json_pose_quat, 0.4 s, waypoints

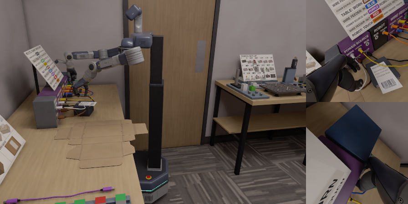R 628 -105 124, -11 41 -91, 20 -88 -42, 9, tips 12 35 124, 22 58 125, 4 59 126, -10 43 56, -22 42 51. L 377 329 173, 2 -21 -98, -100 -8 0, 28, tips 15 -25 124, 23 -68 125, 7 -69 126, -10 -41 66, -21 -39 59. Base. Camera -150 1757 667, 3 -94 -35, -100 -4 2
{"right": {"position": [0.628, -0.105, 0.124], "rotation": [0.215, -0.970, -0.109, 0.032], "gripper": 0.009, "thumb": [0.012, 0.035, 0.124], "index": [0.022, 0.058, 0.125], "middle": [0.004, 0.059, 0.126], "ring": [-0.010, 0.043, 0.056], "little": [-0.022, 0.042, 0.051]}, "left": {"position": [0.377, 0.329, 0.173], "rotation": [0.071, 0.732, -0.673, 0.076], "gripper": 0.028, "thumb": [0.015, -0.025, 0.124], "index": [0.023, -0.068, 0.125], "middle": [0.007, -0.069, 0.126], "ring": [-0.010, -0.041, 0.066], "little": [-0.021, -0.039, 0.059]}, "base": [0.000, 0.000, 0.000]}

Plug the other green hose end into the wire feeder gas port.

{"right": {"position": [0.634, -0.100, 0.124], "rotation": [0.216, -0.970, -0.110, 0.027], "gripper": 0.000, "thumb": [0.020, 0.065, 0.111], "index": [0.020, 0.042, 0.118], "middle": [0.005, 0.043, 0.118], "little": [-0.022, 0.042, 0.050]}, "left": {"position": [0.378, 0.330, 0.173], "gripper": 0.027, "thumb": [0.015, -0.025, 0.125], "index": [0.023, -0.067, 0.125], "little": [-0.022, -0.039, 0.059]}, "base": [0.000, 0.000, 0.001]}
